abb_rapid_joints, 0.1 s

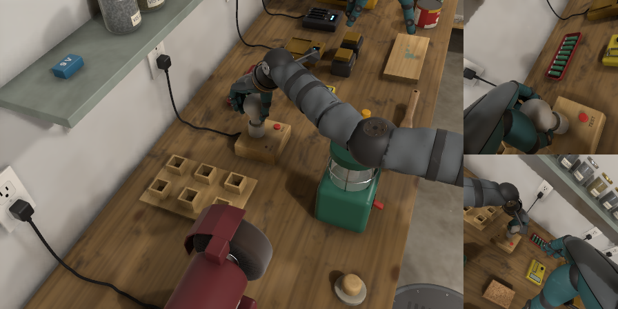R joints 121 42 -74 115 -89 103 -107, 392 -105 341, 0 0 -100, 100 0 0, 96, tips 15 -12 123, 21 106 124, 4 106 125, -13 107 122, -28 104 102. L joints 85 5 -79 43 75 -57 3, 630 -18 114, 2 3 -100, -82 57 1, 36, tips 15 -22 123, 21 -73 125, 5 -73 125, -12 -68 122, -27 -70 109. Torso joints 781. Camera 306 705 786, 34 -61 -72, -90 -42 -7
T_ROB_R: MoveAbsJ [121.1,41.7,-74.3,114.8,-89.1,102.6,-107.4], vmax, fine, tool0;
T_ROB_R: g_MoveTo 96.0;
T_ROB_R: Set_thumb [14.9,-11.9,123.1];
T_ROB_R: Set_index [21.1,105.6,124.2];
T_ROB_R: Set_middle [3.9,106.2,125.3];
T_ROB_R: Set_ring [-12.6,106.7,121.6];
T_ROB_R: Set_little [-28.2,104.3,102.2];
T_ROB_L: MoveAbsJ [84.8,4.7,-78.5,42.9,74.5,-56.9,2.8], vmax, fine, tool0;
T_ROB_L: g_MoveTo 36.3;
T_ROB_L: Set_thumb [15.5,-21.9,123.5];
T_ROB_L: Set_index [21.2,-73.5,125.1];
T_ROB_L: Set_middle [4.6,-73.0,124.7];
T_ROB_L: Set_ring [-12.3,-68.0,121.6];
T_ROB_L: Set_little [-27.4,-70.4,109.2];
Set_torso [780.6];

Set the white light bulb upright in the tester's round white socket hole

T_ROB_L: MoveAbsJ [84.3,4.5,-78.5,42.5,74.4,-56.4,2.6], vmax, fine, tool0;
T_ROB_L: g_MoveTo 21.5;
T_ROB_L: Set_thumb [16.1,-30.8,122.5];
T_ROB_L: Set_index [21.1,-66.8,124.1];
T_ROB_L: Set_middle [4.2,-70.0,123.9];
T_ROB_L: Set_ring [-12.3,-67.9,121.6];
T_ROB_L: Set_little [-27.4,-70.3,109.2];
